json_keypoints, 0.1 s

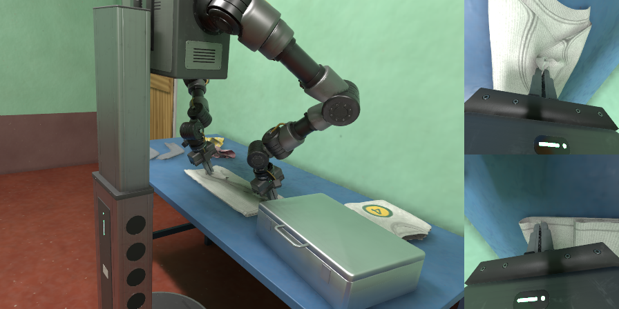R 356 -206 33, 47 -2 -88, -88 4 -47, 2. L 325 150 33, 47 -2 -88, 88 -3 47, 3. Base. Camera -501 -994 541, 61 74 -29, 78 -61 8
{"right": {"points": [299.9, -204.0, 138.8, 365.9, -206.4, 37.9, 346.2, -205.5, 27.5]}, "left": {"points": [269.0, 152.4, 138.6, 335.5, 149.8, 38.2, 315.1, 150.6, 27.3]}, "base": [0.0, 0.0, 0.000]}

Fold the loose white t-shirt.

{"right": {"points": [294.4, -204.7, 139.7, 359.2, -206.7, 38.3, 341.5, -205.9, 28.9]}, "left": {"points": [267.6, 152.6, 138.5, 332.9, 150.1, 37.3, 315.2, 150.8, 27.9]}}
